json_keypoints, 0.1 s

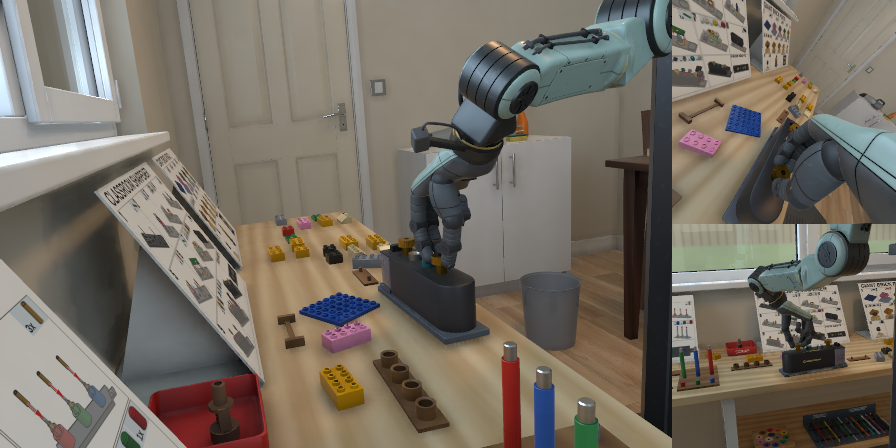R 508 -48 111, 1 0 -100, -18 -98 0, 17, tips 18 38 148, 31 74 149, 8 75 149, -13 52 67. Base. Camera 955 542 325, -42 -88 -21, -89 45 -9
{"arm": {"points": [506.3, -48.6, 230.7, 510.9, -30.3, 110.8, 504.4, -66.7, 110.7], "thumb": [18.1, 38.4, 147.8], "index": [31.1, 73.5, 149.3], "middle": [7.8, 75.5, 148.6], "ring": [-13.5, 52.2, 67.4]}, "base": [0.0, 0.0, 0.000]}

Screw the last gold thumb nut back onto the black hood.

{"arm": {"points": [508.5, -48.7, 230.6, 513.4, -39.1, 110.6, 504.2, -59.2, 110.7], "thumb": [25.1, 61.4, 139.8], "index": [28.8, 61.4, 144.9], "middle": [7.8, 67.5, 146.6], "ring": [-13.5, 52.3, 67.4]}}
